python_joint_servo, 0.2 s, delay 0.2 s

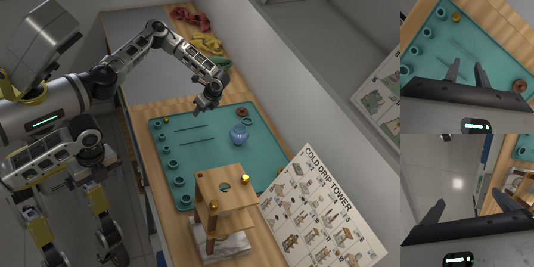R joints 105 11 -75 86 -76 108 -101, 403 4 361, 0 0 -100, 0 100 0, 110. L joints 71 115 -96 95 94 -89 -16, 109 593 117, -38 -10 -92, -10 99 -7, 35. Torso joints 439. Base. Camera 1059 -234 1205, -54 48 -69, 63 77 4
right.servo_j([1.831, 0.189, -1.306, 1.501, -1.324, 1.893, -1.755])
right.gripper.move(0.110)
left.servo_j([1.231, 1.999, -1.678, 1.666, 1.638, -1.550, -0.272])
left.gripper.move(0.035)
torso.move(0.439)
base.move(0.000, 0.000, 0.000)

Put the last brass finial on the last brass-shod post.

left.servo_j([1.233, 2.149, -1.827, 1.773, 1.682, -1.481, -0.040])
